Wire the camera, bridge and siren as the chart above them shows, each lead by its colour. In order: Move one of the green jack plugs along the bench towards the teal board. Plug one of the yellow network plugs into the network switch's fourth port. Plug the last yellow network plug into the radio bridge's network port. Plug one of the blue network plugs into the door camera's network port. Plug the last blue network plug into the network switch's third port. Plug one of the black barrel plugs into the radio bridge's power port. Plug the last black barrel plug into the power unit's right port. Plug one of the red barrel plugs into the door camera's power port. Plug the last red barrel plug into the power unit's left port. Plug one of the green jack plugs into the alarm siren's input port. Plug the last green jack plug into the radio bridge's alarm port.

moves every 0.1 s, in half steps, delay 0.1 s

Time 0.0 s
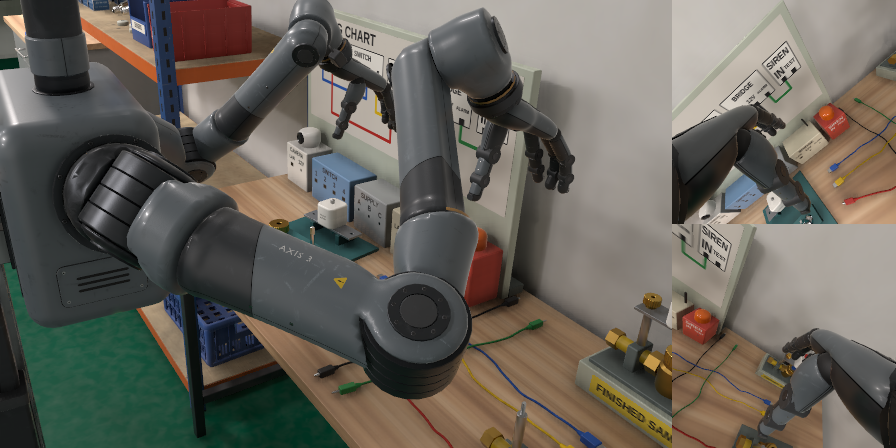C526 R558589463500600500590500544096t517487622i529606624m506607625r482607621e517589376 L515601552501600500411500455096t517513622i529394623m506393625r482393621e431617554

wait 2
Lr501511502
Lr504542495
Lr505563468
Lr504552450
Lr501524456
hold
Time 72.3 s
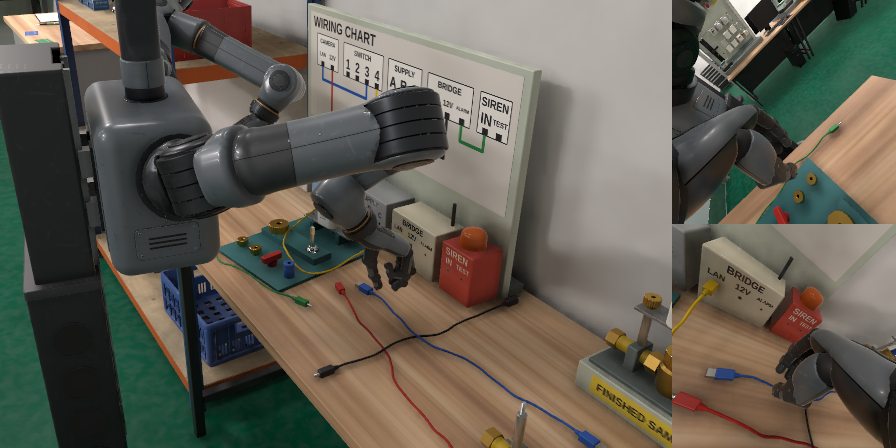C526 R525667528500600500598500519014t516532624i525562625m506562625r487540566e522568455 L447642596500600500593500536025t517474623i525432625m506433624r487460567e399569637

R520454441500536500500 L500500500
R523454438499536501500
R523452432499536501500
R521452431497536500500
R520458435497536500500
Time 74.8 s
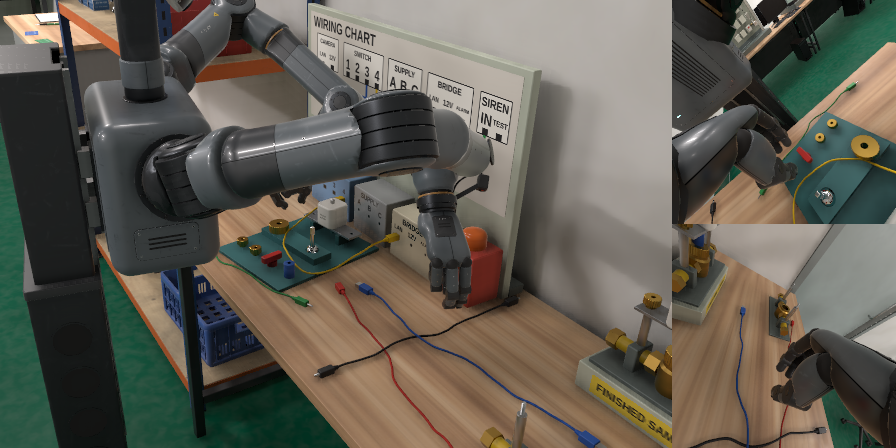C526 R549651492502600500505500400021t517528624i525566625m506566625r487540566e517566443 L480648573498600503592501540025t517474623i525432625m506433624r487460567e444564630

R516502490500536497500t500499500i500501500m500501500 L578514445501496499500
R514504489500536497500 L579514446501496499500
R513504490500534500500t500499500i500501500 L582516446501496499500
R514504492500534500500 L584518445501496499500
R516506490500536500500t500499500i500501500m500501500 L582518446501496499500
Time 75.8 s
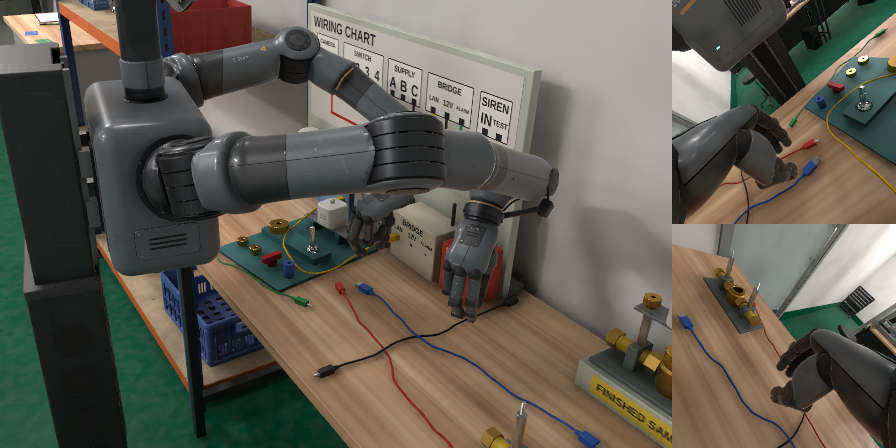C526 R558653486503600497442499418025t517526624i525568625m506568625r487540566e521573446 L518660547497600504589501545025t517474623i525432625m506433624r487460567e480579600

R504500496500512500500 L501554501500500500500
R501500499500506500500 L497542503
L500528503
L501512501
hold
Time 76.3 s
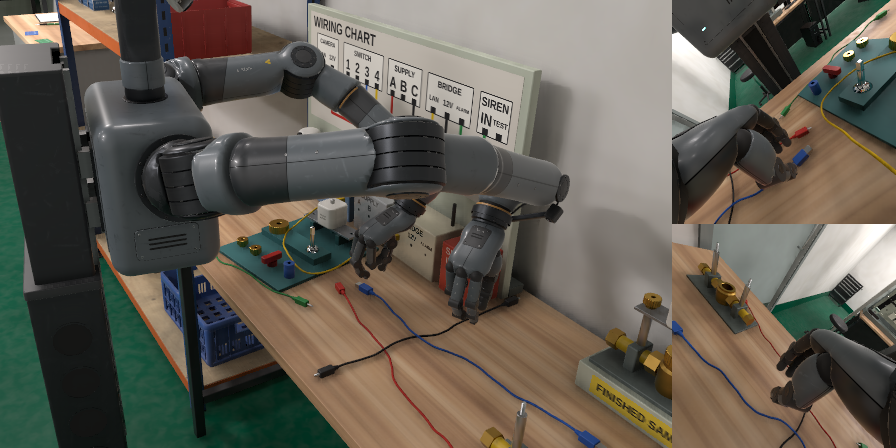C526 R559653486503600498435500424025t517526624i525568625m506568625r487540566e521574446 L519671547497600504589501545025t517474623i525432625m506433624r487460567e482586597

hold
hold
L497504500500492500500
L494510500500482500500
L492516500500476500500
L490520499500474500500
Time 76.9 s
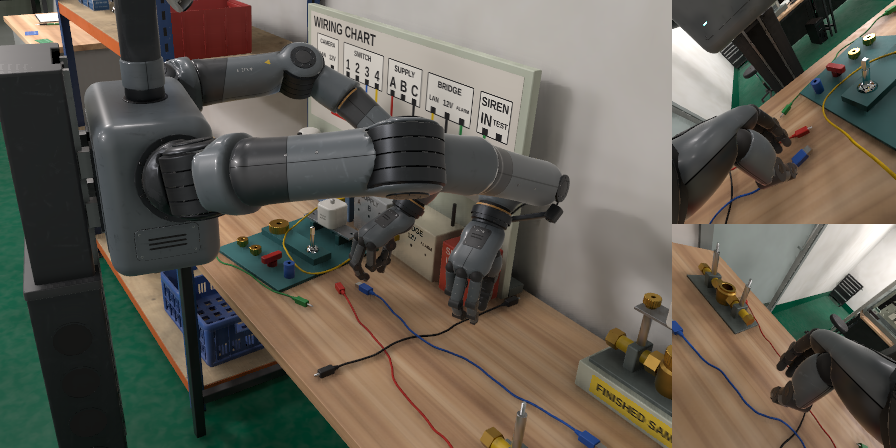C526 R559653486503600498435500424025t517526624i525568625m506568625r487540566e521574446 L519672546497600504586501551025t517474623i525432625m506433624r487460567e481587599

L493524499500476500500
L496528499499482499500
L499528501499490499500
L499526501
L500518500
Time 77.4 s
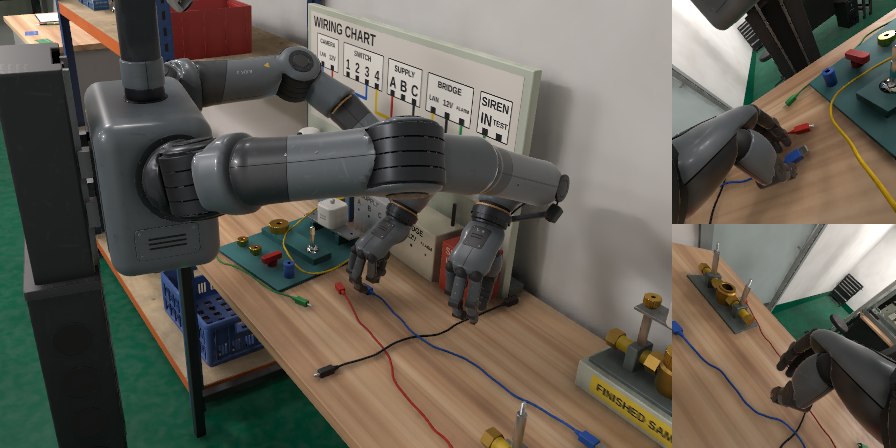C526 R559653486503600498435500424025t517526624i525568625m506568625r487540566e521574446 L517679546497600503575501566025t517474623i525432625m506433624r487460567e480590603

L501510499
hold
L500502500
Lt500498500i500503500m500502500
Lt500496500i499506500m500504500
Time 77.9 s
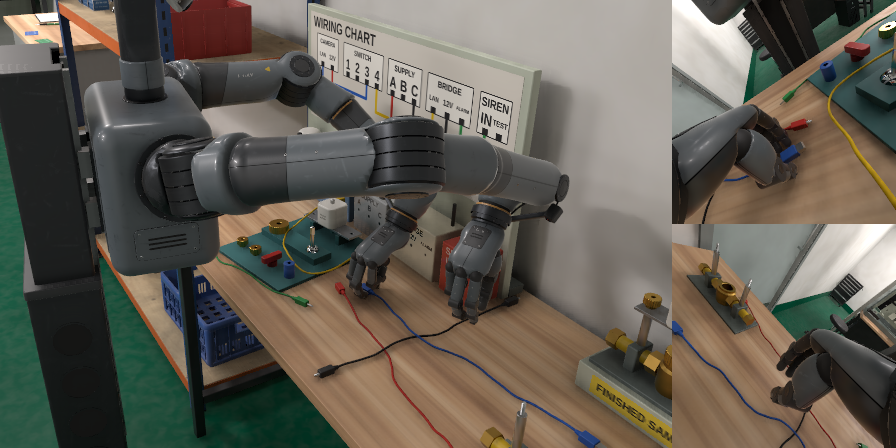C526 R559653486503600498435500424025t517526624i525568625m506568625r487540566e521574446 L517682546497600503575500566025t517474623i525432625m506433624r487460567e480592602

hold
L500500500t500495500i499506500m500504500
L497496500i499506500m500504500
L494484500t500496500i499506500m500504500
L492470503t500501500i500502499m500504500
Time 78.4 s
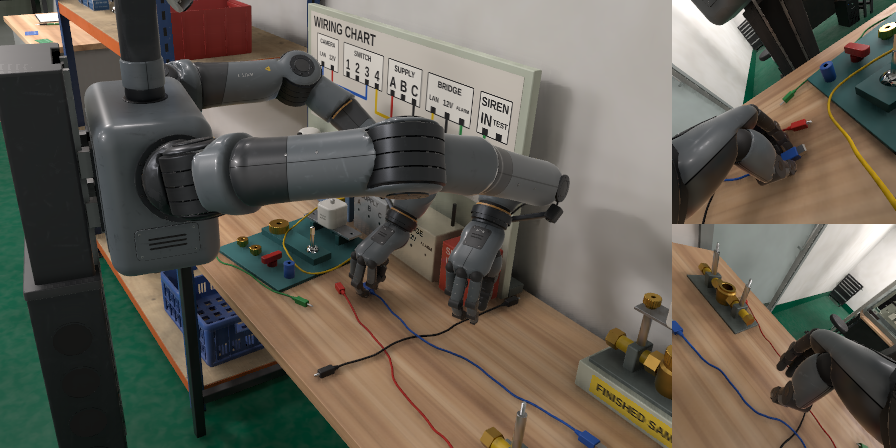C526 R559654486503600498435500424025t517526624i525568625m506568625r487540566e521574446 L517681546497600503575500566014t517470624i525440625m506439624r487460567e480592602

L484452504m500502500
L475440506t501489497i499507498m500503498r500500499
L466432508500502500500t502478493i499511497m500506497r500500497
L459430513500506500500t503471490i499515495m500510495
L449434520499510501500t503474490r500500497e465446532
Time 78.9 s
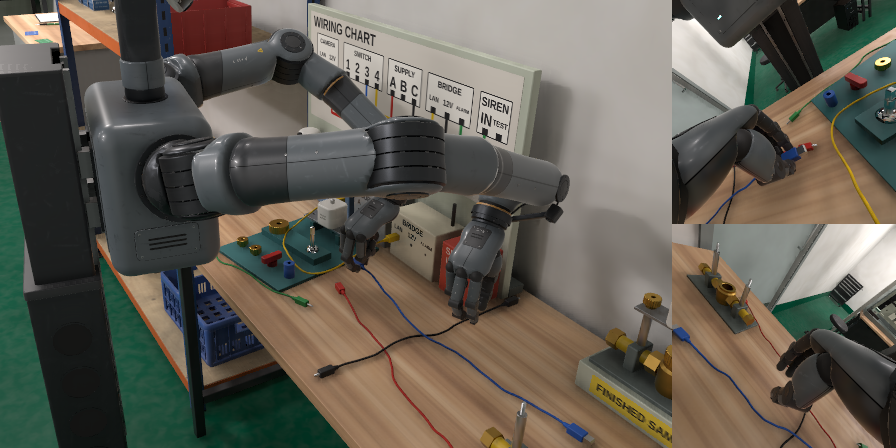C526 R559653486503600498435500424025t517526624i525568625m506568625r487540566e521574446 L511666548498600503576500565010t516468623i524442625m506441624r487460565e476582608

L438442525499512501500i499515494m500511495r500500497
R499508499 L431446527497514500500r500500497
R500518497 L425446527497516500500t504475491r500500497
R501532499 L421446528499518501500
R501544501 L421446528500518500500r500499497
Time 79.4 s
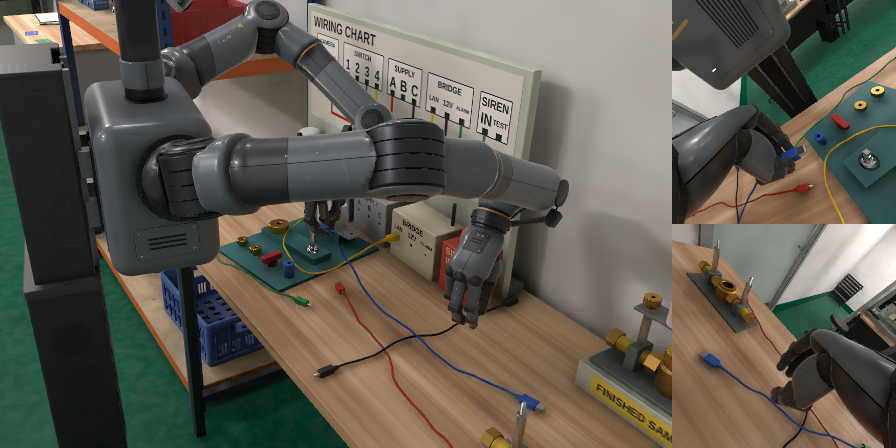C526 R559656485503600497435500424026t517526624i525568625m506568625r487540566e521575446 L493650555499600501584500555010t516468623i524442625m506440624r487460560e463569619

R499548501 L428448527497516500500
R497544503e507516513 L436454524497514500500
R497532500e504506510 L452466517499510501500r500499498
R497520500e503504506 L469478508500508503500
R499510499e501504501 L486490503t504478492i499514494m500510495r500499499
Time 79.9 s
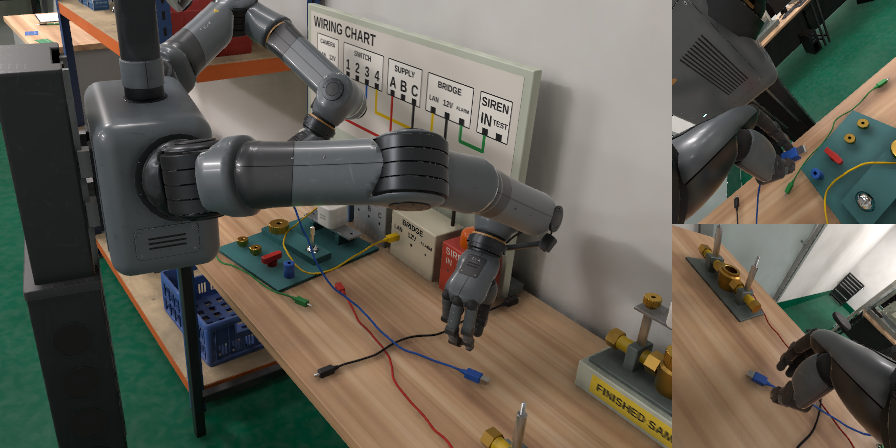C526 R558667486503600497435500424026t517526624i525568625m506568625r487540566e523580449 L476638561500600500590500544010t516468623i524442625m506440624r487458557e447562628

Re500504497 Lt504483494i499512495m500508496
Li499512496r500499500
hold
Lt503482494m500507497
hold
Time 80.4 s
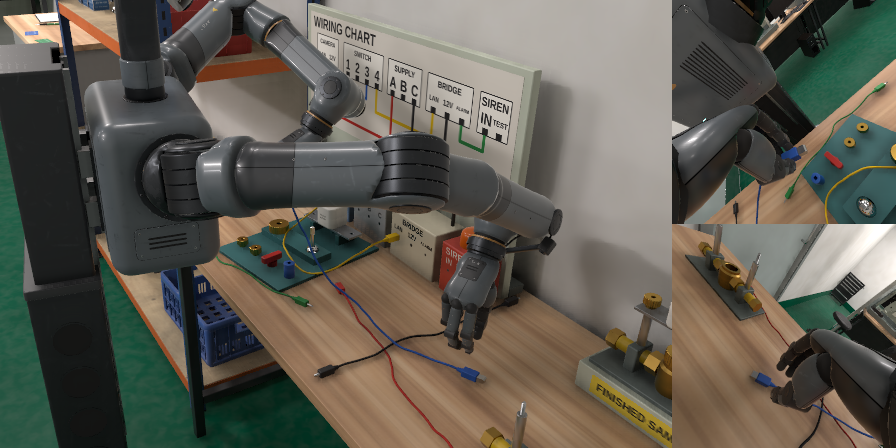C526 R558668485503600498435500424026t517526624i525568625m506568625r487540566e523580449 L475638561499600500590501543010t517468623i524442625m506441624r486457556e446561628

R501506496500498500500
R500518492500496500500
R497530486499492501500
R496538482499490501500
R497542486500492500500
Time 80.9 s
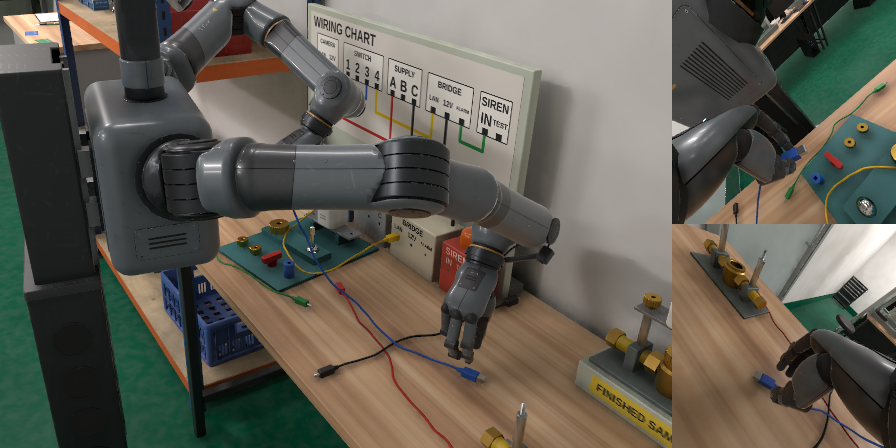C526 R558673483502600497438499421026t517526624i525568625m506568625r487540566e524582449 L475638561499600500590501543010t517468623i524442625m506441624r486457556e446561628

R497542492
R499534496500498500500
R500520500
R500510500
hold
